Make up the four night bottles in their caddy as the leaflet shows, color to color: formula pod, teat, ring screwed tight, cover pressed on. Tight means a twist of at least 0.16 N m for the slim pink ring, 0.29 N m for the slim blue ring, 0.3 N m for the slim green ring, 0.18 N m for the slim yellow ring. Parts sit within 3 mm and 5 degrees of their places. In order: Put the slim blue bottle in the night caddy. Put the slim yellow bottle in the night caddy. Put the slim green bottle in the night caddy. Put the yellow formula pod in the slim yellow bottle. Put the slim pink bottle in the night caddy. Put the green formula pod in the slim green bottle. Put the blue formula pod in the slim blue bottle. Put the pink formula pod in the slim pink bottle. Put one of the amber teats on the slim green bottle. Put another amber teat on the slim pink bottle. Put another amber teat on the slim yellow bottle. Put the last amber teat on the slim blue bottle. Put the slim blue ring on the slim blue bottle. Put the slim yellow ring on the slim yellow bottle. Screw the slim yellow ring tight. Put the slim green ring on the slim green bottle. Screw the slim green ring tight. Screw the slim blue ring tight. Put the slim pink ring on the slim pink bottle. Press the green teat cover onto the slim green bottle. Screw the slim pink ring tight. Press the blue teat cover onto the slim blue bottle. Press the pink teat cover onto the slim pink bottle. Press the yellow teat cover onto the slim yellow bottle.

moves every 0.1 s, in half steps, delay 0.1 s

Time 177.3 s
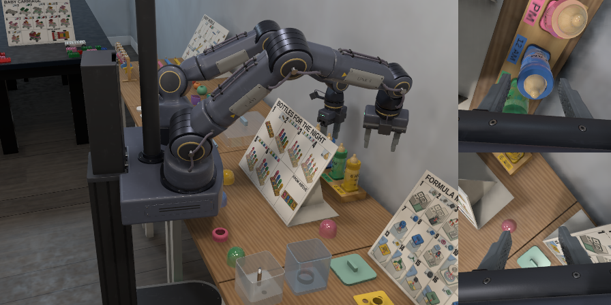C528 R610659564507596529597500475062e534581523 L597705663499600500575501566063e533605644

hold
hold
L498498500500500500482
hold
hold
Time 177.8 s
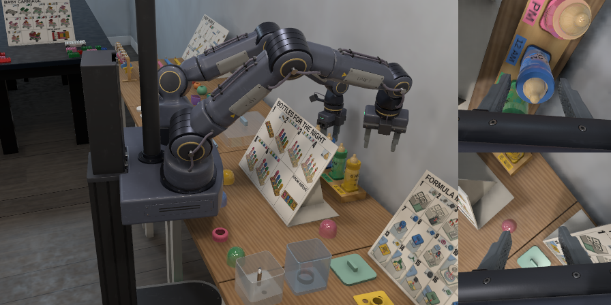C528 R610659564507596529597500475062e534581523 L597707663500600500575500566063e533606644

hold
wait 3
L498502500
L498504500500504500500
L498504502500532500500
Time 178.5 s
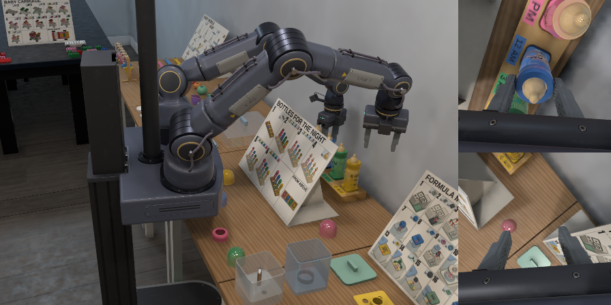C528 R610659564507596529597500475062e534581523 L597707663500600500575501566048e533606644

L496506502500564498500
L498506502500588498500
L498506502500604498500
L500506502500612500500
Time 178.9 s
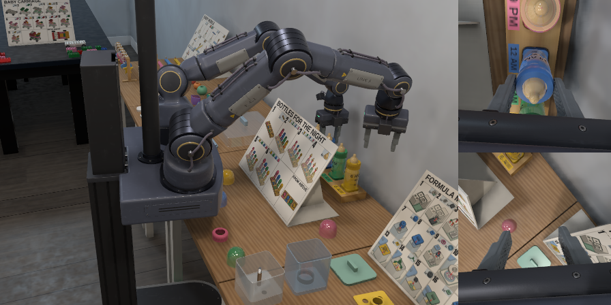C528 R610659564507596529597500475062e534581523 L597707664499600500597501523048e533606647

L500506502500614498500
L498506500500614498500
L498506500500614498500
L500504500498614498500
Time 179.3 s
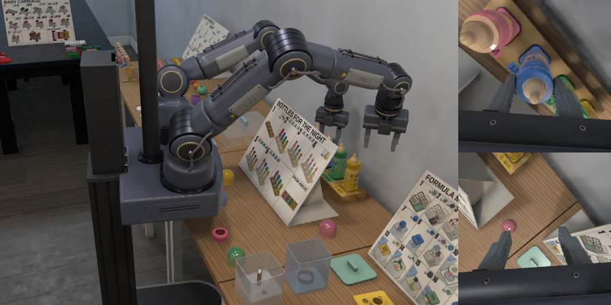C528 R610659564507596529597500475062e534581523 L597707664499600501583501444048e532606653

L500504500498612500500
L500504500498616498500
L498504500498612498500
L498504498498612498500
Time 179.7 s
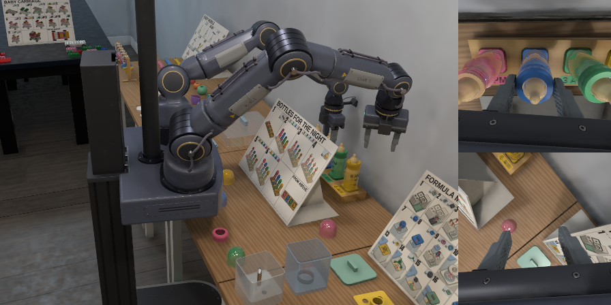C528 R610659564507596529597500475062e534581523 L597707664499600500517501401048e531606659

L498506498500614500500
L498504498500612500500
L498504498498614500500
L498506498498612500500
